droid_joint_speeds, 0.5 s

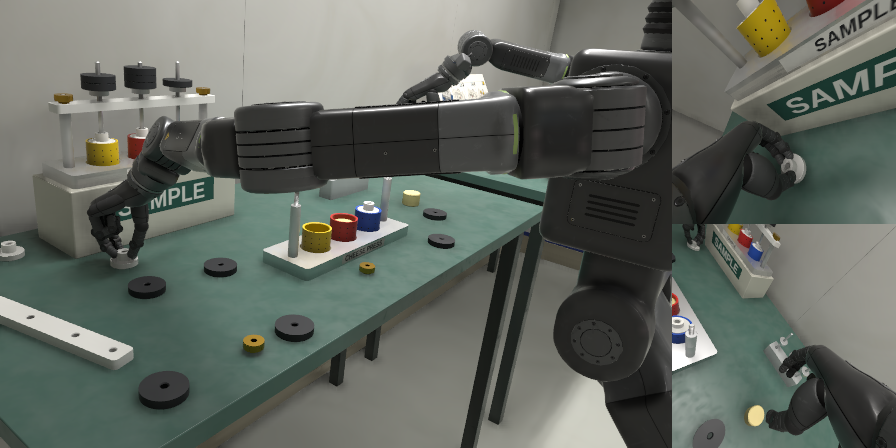R joints 92 65 -82 102 84 -62 13, 515 -293 1044, 0 0 -100, 91 42 0, 57, tips 15 11 124, 23 83 126, 7 83 125, -10 40 66, -21 40 59. L joints 81 41 -92 59 57 -53 56, 664 378 878, 0 0 -100, -91 -41 0, 13, tips 15 -32 124, 24 -60 125, 7 -60 125, -10 -43 56, -22 -42 51. Torso joints 309. Base. Camera -121 855 1272, 55 -76 -35, -78 -61 9

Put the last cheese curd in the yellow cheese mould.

[-0.25, 0.07, -0.19, -0.13, -0.06, 0.42, -0.17, 0.40, 0.000, 0.000, 0.000, 0.000, 0.000, 0.000, 0.000, 0.000, 0.000, 0.000, 0.000, 0.000, 0.000, 0.000, 0.000, 0.01, 0.01, 0.00, 0.02, 0.00, -0.01, 0.00, 1.00, 0.000, 0.000, 0.000, 0.000, 0.000, 0.000, 0.000, 0.000, 0.000, 0.000, 0.000, 0.000, 0.000, 0.000, 0.000, -0.007, 0.000, 0.000, 0.000]
